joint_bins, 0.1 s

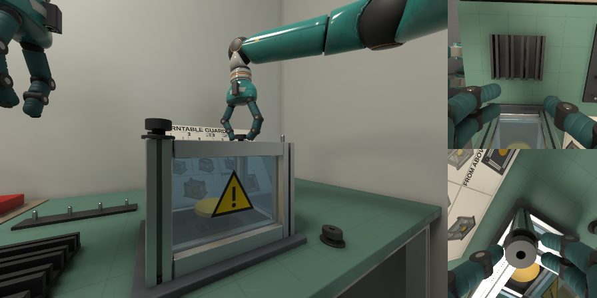R joints 126 60 -84 74 -71 98 -2, 576 -198 214, -1 0 -100, -72 -70 0, 38, tips 0 -28 146, 12 27 147, -12 27 147. L joints 135 72 -86 105 -61 95 70, 448 172 237, 0 0 -100, 99 13 0, 43, tips 0 31 145, 12 -30 146, -12 -30 146. Torso joints 419. Base. Head -17 0. Camera 187 -27 174, 96 -30 0, -30 -96 0

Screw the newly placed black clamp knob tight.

125 129 133 128 126 130 89 77 128 128 128 128 128 128 128 128 128 128 128 128 128 128 128 128 88 128 128 128 128 128 128 128 128 128 128 128 128 128 128 128
